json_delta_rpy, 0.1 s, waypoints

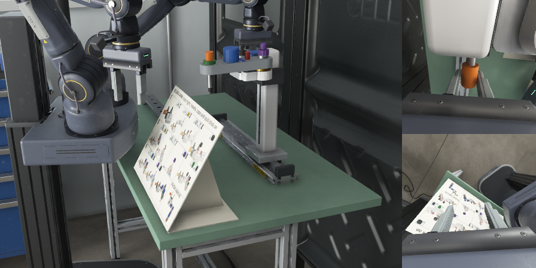R 209 -401 333, 0 0 -100, -84 54 0, 60. L 556 -6 309, -2 1 -100, -95 -30 2, 28. Base. Camera 347 -1575 664, 3 94 -34, 100 -3 -2

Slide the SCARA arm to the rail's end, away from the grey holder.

{"right": {"position": {"x": 0.2, "y": 0.1, "z": -0.2}, "rotation": {"roll": 0.0, "pitch": 0.3, "yaw": 0.0}}, "left": {"position": {"x": 16.4, "y": -46.6, "z": 8.0}, "rotation": {"roll": -0.9, "pitch": -1.7, "yaw": 0.3}, "grip": 0.14}, "base": {"forward": 0.0, "left": 0.2, "turn_left": 0.1}}
